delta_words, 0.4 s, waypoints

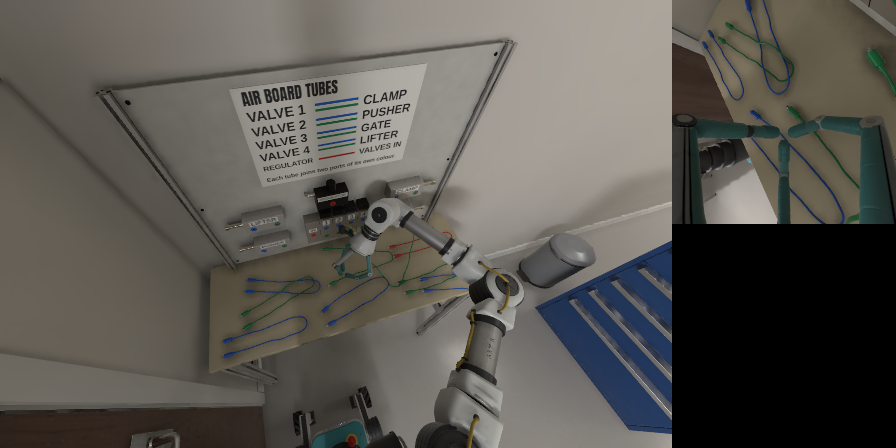R 12 802 357, -44 84 -33, 67 55 50, 12, tips 0 -13 168, 11 6 167, -11 6 168. Base. Head -16 53. Camera 861, 0 80 59, 100 0 0

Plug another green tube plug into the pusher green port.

R left 25 down 56 cw 6 close 1t500500500i500500500m500500500 B500500500 E500501
